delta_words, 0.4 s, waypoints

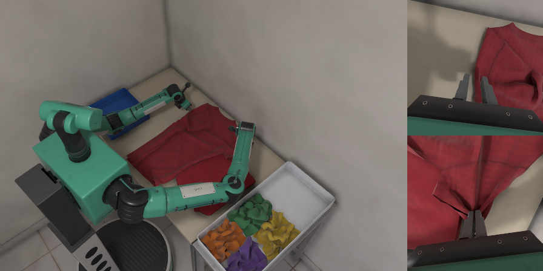R 208 1479 1028, 0 100 0, 50 0 86, 3. L -95 1492 1372, 32 91 27, 64 0 -77, 24. Base. Camera 1543, 0 79 61, 100 0 0

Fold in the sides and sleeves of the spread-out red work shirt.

R right 0 tipaway 0 close 1 L right 1 up 36 near 38 tipnear 1 cw 9 tipleft 2 open 5 B500500500
